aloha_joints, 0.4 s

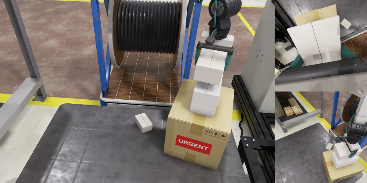R joints -41 54 116 -1 9 58, 601 285 596, 0 0 -100, -27 -96 0, 99. Camera 1382 77 1049, -78 -8 -62, -10 99 0
[-0.713, 0.949, 2.032, -0.026, 0.163, 1.009, 0.90]

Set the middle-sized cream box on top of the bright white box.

[-0.728, 1.042, 1.973, -0.006, 0.127, 1.003, 0.88]
